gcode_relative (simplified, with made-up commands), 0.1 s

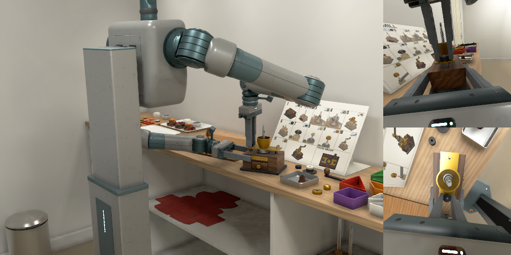R 488 -71 111, 0 0 -100, -95 -32 0, 23. L 492 -79 58, 40 -91 -9, -92 -40 0, 100. Base. Camera -842 -1400 607, 59 78 -22, 79 -61 -3

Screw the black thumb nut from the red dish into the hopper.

T1 G91 G1 X0.3 Y0.6 Z-0.1 A0.0 B0.0 C-0.3 S10.0
T2 G91 G1 X0.0 Y0.0 Z0.0 A0.0 B0.0 C0.0 S89.9
